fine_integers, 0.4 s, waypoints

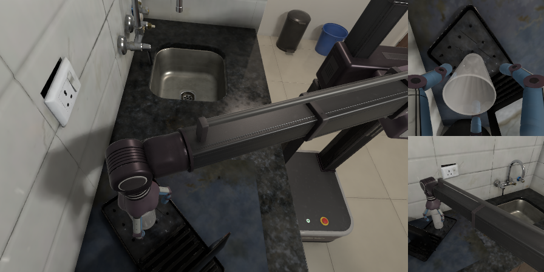R 387 -877 115, 0 0 -100, 50 86 0, 95, tips 0 -56 147, 48 27 146, -48 28 146. Camera 576 -786 735, -57 8 -82, 0 99 10
38682,-87687,11474,8169,30317,51,9487,0,-5583,14664,4824,2727,14637,-4761,2764,14648

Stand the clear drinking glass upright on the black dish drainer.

38686,-87710,13707,8168,30317,50,9508,0,-5542,14664,4852,2757,14636,-4766,2780,14639
